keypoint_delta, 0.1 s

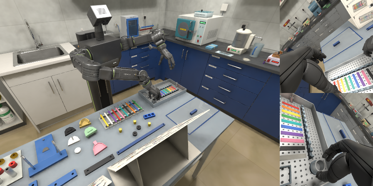R 100 600 746, -1 100 2, 98 1 -21, 34, tips 13 15 104, 20 62 106, 5 62 105, -9 35 49, -18 34 44. L 177 419 877, 0 100 0, -73 0 68, 81, tips 13 10 103, 18 -89 104, 3 -90 105, -11 -90 102, -24 -88 86. Base. Camera 647, 0 60 80, 100 0 0

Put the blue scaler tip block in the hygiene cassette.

R497469488497501509502501493t500499500i500502500m500502500r500499503l501499503 L500500500 B500500500
